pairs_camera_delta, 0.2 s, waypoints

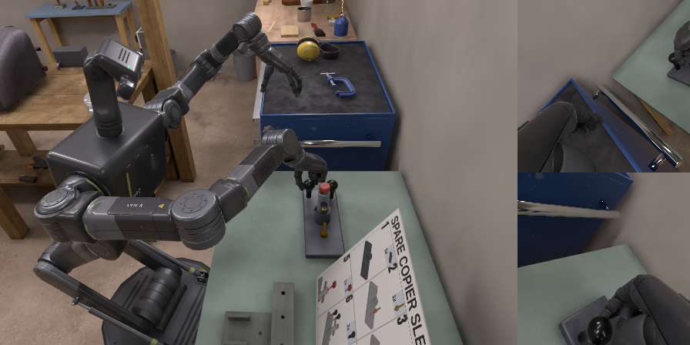R 151 34 1082, 6 77 64, 90 -32 31, 20, tips 14 23 124, 15 70 125, 7 45 69, -10 42 62, -22 41 55. L 70 -270 1196, 5 77 64, -95 -15 26, 96, tips 15 12 123, 21 -106 124, 4 -106 125, -13 -107 122, -28 -104 102. Base. Camera 1617, -6 -77 -64

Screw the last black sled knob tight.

R: position x=-1 y=+0 z=+0 rotation rx=-0.1 ry=+0.0 rz=+0.1 grip=+3 thumb thumb_x=-8 thumb_y=-1 thumb_z=+0 index index_x=+8 index_y=+1 index_z=+0 middle middle_x=+0 middle_y=+0 middle_z=-1 ring ring_x=+0 ring_y=+0 ring_z=+0 little little_x=+0 little_y=+0 little_z=+0 | L: position x=+0 y=+0 z=+0 rotation rx=+0.1 ry=+0.0 rz=+0.0 | base forward=+0 left=+0 turn_left=+0.0
